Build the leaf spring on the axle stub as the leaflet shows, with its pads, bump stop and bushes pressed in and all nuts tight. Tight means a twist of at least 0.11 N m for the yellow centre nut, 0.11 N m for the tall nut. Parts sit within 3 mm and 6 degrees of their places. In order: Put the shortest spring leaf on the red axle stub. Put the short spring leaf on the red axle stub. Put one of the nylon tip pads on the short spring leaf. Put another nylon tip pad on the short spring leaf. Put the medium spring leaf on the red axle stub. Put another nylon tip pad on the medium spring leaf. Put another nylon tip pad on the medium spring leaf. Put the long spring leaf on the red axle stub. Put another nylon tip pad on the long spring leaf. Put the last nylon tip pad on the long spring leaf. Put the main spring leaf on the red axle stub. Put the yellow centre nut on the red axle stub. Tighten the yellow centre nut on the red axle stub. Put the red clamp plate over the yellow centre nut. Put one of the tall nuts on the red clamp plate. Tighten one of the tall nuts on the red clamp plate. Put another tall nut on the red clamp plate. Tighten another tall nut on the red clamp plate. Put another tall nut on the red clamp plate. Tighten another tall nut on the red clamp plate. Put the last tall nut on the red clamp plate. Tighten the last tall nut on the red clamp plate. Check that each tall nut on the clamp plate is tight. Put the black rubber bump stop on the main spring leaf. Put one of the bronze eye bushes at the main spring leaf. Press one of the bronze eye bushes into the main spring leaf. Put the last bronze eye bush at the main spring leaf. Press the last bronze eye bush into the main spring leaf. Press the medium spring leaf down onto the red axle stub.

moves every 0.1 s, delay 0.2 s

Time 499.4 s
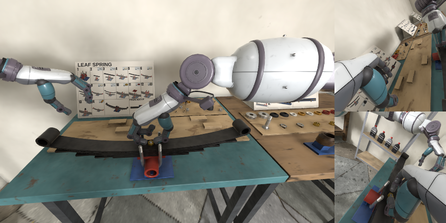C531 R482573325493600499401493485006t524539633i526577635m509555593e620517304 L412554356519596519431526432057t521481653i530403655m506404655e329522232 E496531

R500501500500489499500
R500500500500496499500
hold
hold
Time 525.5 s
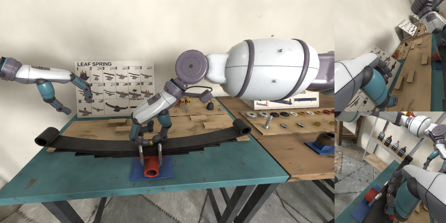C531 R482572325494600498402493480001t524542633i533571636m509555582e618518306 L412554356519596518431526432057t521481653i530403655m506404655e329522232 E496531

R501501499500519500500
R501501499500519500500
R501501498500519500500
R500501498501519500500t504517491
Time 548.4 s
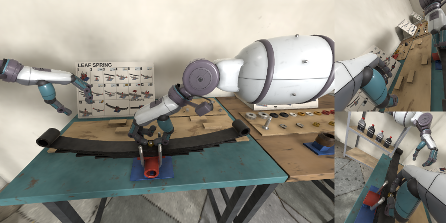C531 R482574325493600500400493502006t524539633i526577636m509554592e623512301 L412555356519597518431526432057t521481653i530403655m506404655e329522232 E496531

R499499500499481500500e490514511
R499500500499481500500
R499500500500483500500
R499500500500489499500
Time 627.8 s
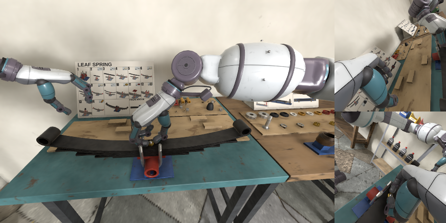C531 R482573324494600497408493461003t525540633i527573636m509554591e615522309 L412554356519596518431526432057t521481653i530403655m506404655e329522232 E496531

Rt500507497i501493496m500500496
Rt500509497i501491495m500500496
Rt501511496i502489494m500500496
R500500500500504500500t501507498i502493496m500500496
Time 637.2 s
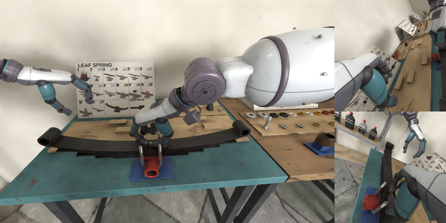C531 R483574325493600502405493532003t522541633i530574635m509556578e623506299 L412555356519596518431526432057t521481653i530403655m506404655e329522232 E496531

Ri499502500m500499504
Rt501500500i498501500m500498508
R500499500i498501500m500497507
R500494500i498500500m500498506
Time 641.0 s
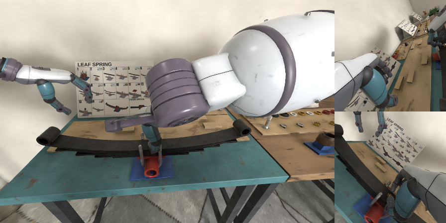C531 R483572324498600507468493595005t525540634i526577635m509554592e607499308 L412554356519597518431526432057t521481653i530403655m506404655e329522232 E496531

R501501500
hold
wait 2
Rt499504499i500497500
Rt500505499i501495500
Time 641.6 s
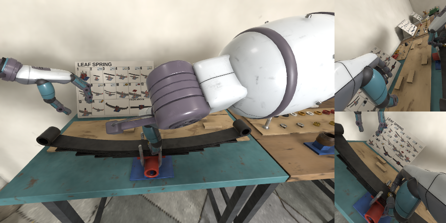C531 R483572324498600507468493595006t525539634i526577635m509554592e607500308 L412554356519597518431526432057t521481653i530403655m506404655e329522232 E496531

Rt500505500
Rt500503500i500499500
Rt500502499i500497498
Rt501508495i502490495m500500497
Rt502514492i503484491m500499496
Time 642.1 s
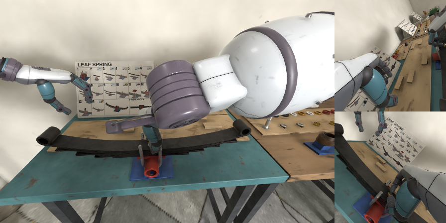C531 R483572324498600507468493595001t524543633i527575636m509554592e607500308 L412554356519597518431526432057t521481653i530403655m506404655e329522232 E496531

Rt502516491i503483490
Rt502517491i503482490m500500496
Rm500500496
Rm500500496
Rm500500496
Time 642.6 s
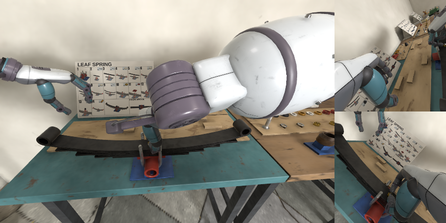C531 R483572324498600506468493595001t524543633i526574636m509554587e607500308 L412554356519597518431526432057t521481653i530403655m506404655e329522232 E496531

hold
Rm500500496
R500500499500503500500
R500501500500507500500e490493503
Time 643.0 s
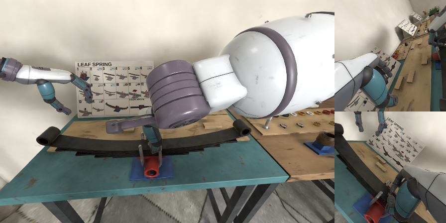C531 R483572324498600507468493595001t524543633i527574636m509554583e607500308 L412554356519597518431526432057t521481653i530403655m506404655e329522232 E496531

R500501500500510500500m500501498
R500501499500511500500
R500501499500511500500
R500501499500511500500
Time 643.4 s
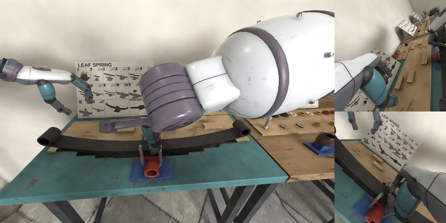C531 R483573324498600507478493597001t523543633i527574636m509554579e604498309 L412555356519597518431526432057t521481653i530403655m506404655e329522232 E496531

R500501499500511499500
R500501499500511499500
R500501499500508500500e487494503
R500501499500505500500t506517491m500501500
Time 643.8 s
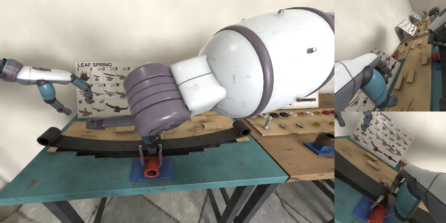C531 R483573324499600507494493600001t521543633i527574636m509555579e598496311 L412555356519597518431526432057t521481653i530403655m506404655e329522232 E496531

hold
hold
R500501499500504500500
R500501499500508500500
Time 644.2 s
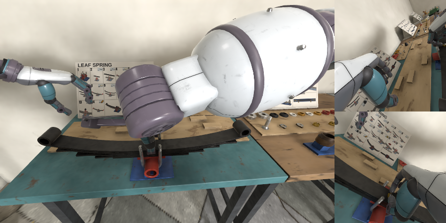C531 R483573324500600507499493600001t522543633i527574636m509556579e595495312 L412555356519597518431526432057t521481653i530403655m506404655e329522232 E496531

R500501499500510500500
R500501499500510500500
R500501499500510500500
R500501499500510500500
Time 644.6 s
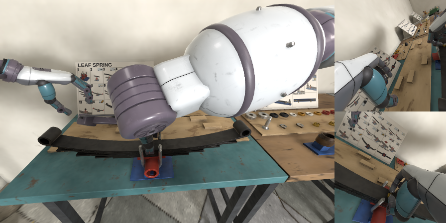C531 R483573324500600507510493599001t521543633i527574636m509556579e592494313 L412555356519597518431526432057t521481653i530403655m506404655e329522232 E496531

R500501498500511500500t507518490e485494503
R501501498500510499500
R501501498500507499500
hold
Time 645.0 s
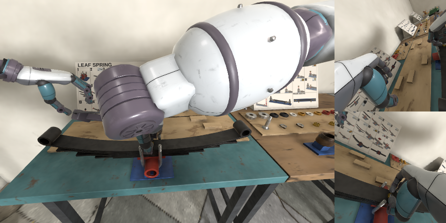C531 R483573324501600507523493597001t520543633i527574636m509556579e587493314 L412555356519597518431526432057t521481653i530403655m506404655e329522232 E496531

hold
hold
hold
Rt509518490
hold
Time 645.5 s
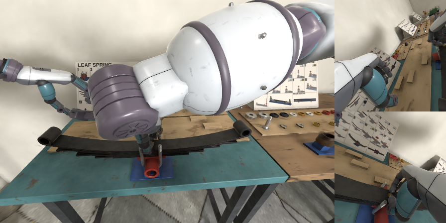C531 R483573324502600507526493596001t520543633i527574636m509556579e584492315 L412555356519597518431526432057t521481653i530403655m506404655e329522232 E496531

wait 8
Rt510518490i503482490
hold
R500501499
Ri498482489
hold
hold
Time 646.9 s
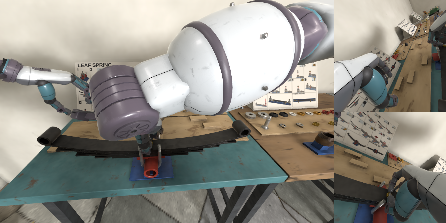C531 R484573324502600507527493596001t525543634i533573636m509556579e584492315 L412555356519597518431526432057t521481653i530403655m506404655e328522232 E496531

Rt506518490i496482488
hold
hold
Ri504483490
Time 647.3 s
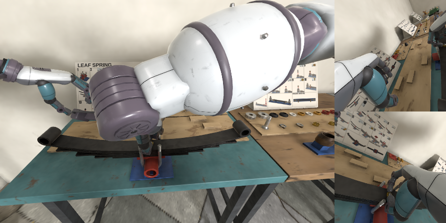C531 R483573324502600507527493596001t525543633i533573636m509556579e584492315 L412555356519597518431526432057t521481653i530403655m506404655e328522232 E496531

hold
hold
hold
hold
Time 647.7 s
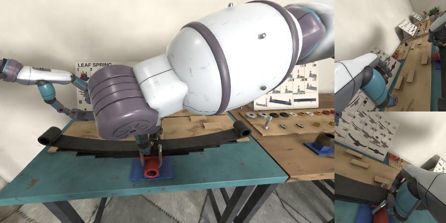C531 R483573324502600507526493596002t526543633i527575637m509556579e584492315 L412555356519597518431526432057t521481653i530403655m506404655e329522232 E496531

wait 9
Ri502482489
hold
hold
hold
hold
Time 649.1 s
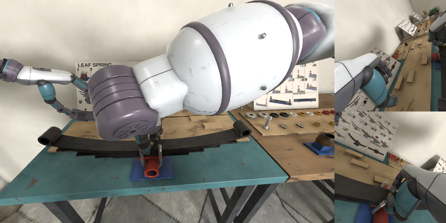C531 R483573324502600507526493596002t526543633i526575637m509556579e584492315 L412555356519597518431526432057t521481653i530403655m506404655e329522232 E496531

hold
Rt503512494i502488494
Rt501503499i501497499
Rt500499500i500501500
hold
Rt500498500i500501500
Rt500498500i500502500
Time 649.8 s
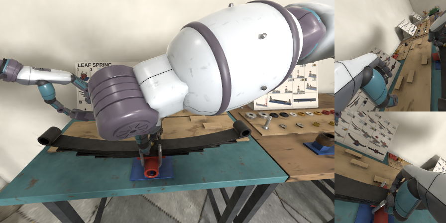C531 R483573324502600507527493596002t527543633i527575637m509556579e584492315 L412555356519597518431526432057t521481653i530403655m506404655e329522232 E496531

Rt500497500i499503500
Rm500499503
Rt499499500i500501499m500499507
Rt498500500i500499499m500500507
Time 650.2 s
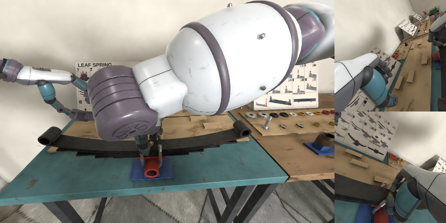C531 R483573324502600507527493596005t527541633i526577637m509556579e584492315 L412555356519597518431526432057t521481653i530403655m506404655e329522232 E496531

Rm500500508
Rm500500507
Rm500499506
hold
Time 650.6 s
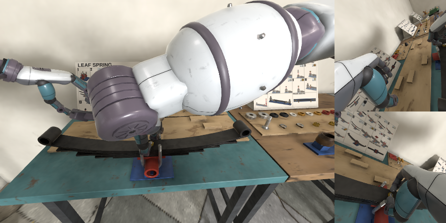C531 R483573324502600507527493596006t525540633i526578636m509555587e584492315 L412555356519597518431526432057t521481653i530403655m506404655e329522232 E496531

hold
hold
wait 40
R500501501500493500500
R500502501500486500500
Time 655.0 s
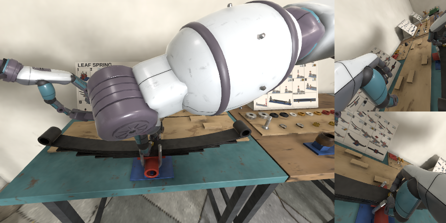C531 R483573324502600507527493596005t525540633i526578636m509554593e584492315 L412555356519597518431526432057t521481653i530403655m506404655e329522232 E496531

R501502501500483501500
R501501501500482501500e526507492
R500500501500482501500
R500500501500483500500
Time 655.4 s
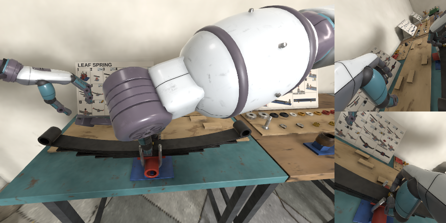C531 R483574324501600507508493599005t525540633i526577636m509554593e590494314 L412555356519596518431526432057t521481653i530403655m506404655e329522232 E496531

R500499501500490500500
hold
R500500500500499501500
hold
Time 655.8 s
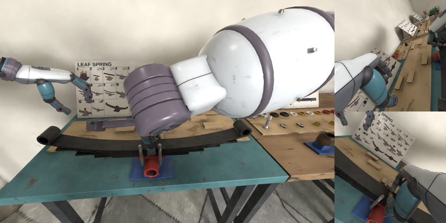C531 R483573324500600507489493599005t525540633i526577636m509554593e598496311 L412554356519596518431526432057t521481653i530403655m506404655e328522232 E496531

hold
Rt499501500i500497500
Rt500504500i501494500
hold
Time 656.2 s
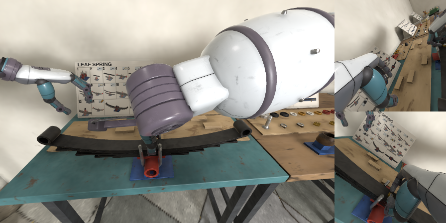C531 R483573324499600507489493599005t525540633i526577636m509554593e599496311 L412554356519597518431526432057t521481653i530403655m506404655e329522232 E496531

Rt500499500i500497499
Rt501506497i501494496m500500499
Rt501508496i502492495m500500496
Rt501505498i501495498
Rt501506497m500500496
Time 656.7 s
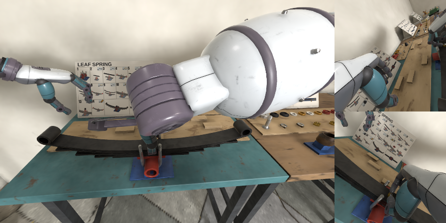C531 R483573324499600507489493599002t524541633i527573635m509554592e599496311 L412554356519597518431526432057t521481653i530403655m506404655e329522232 E496531

Rt501507497i501494498m500500497
Ri501493497
hold
Rt501509496m500500498
Ri502492497
